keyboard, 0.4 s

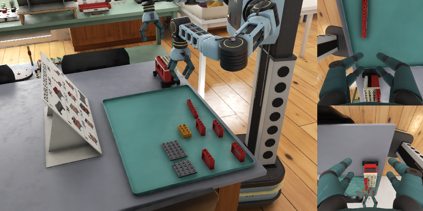R -47 591 1660, 11 94 -33, 95 -1 31, 80, tips 19 -48 131, 19 48 131, -19 48 131, -19 -48 131. L 76 624 1265, 0 100 2, -97 1 -23, 27, tips 19 21 131, 19 -22 131, -19 -22 131, -19 22 131. Base. Camera 1510, -2 52 85, 100 3 0

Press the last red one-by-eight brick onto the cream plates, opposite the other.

L> d33 f29 s68 e2 x1
